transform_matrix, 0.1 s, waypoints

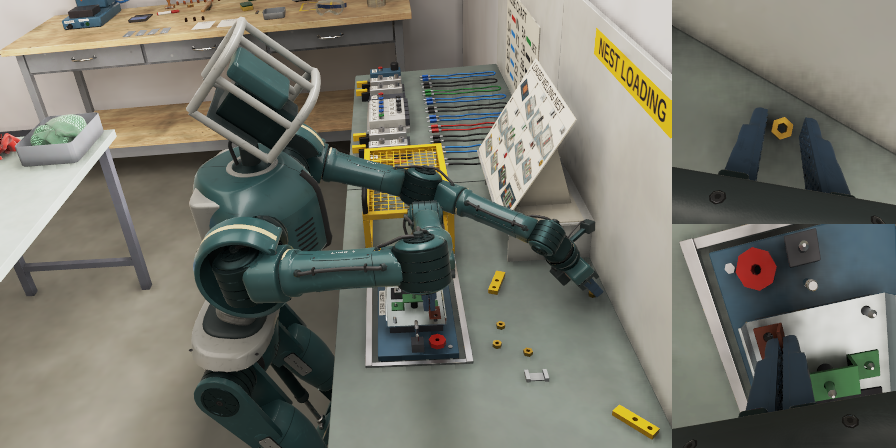R 361 1 76, 1 -13 -99, -100 -7 0, 2. L 725 119 27, 56 22 -80, 37 -93 0, 28. Base. Camera 381 -1114 986, -15 84 -52, 99 11 -11
right matrix: 0.069 -0.998 0.007 0.361 -0.989 -0.069 -0.128 0.001 0.128 0.002 -0.992 0.076; gripper: 0.002
left matrix: 0.742 0.373 0.557 0.725 0.298 -0.928 0.223 0.119 0.600 0.000 -0.800 0.027; gripper: 0.028
base: 0.000 0.000 0.000

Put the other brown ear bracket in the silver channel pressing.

right matrix: 0.069 -0.998 0.007 0.361 -0.989 -0.069 -0.127 0.001 0.128 0.001 -0.992 0.070; gripper: 0.000
left matrix: 0.737 0.389 0.553 0.728 0.311 -0.921 0.233 0.121 0.600 0.000 -0.800 0.017; gripper: 0.026
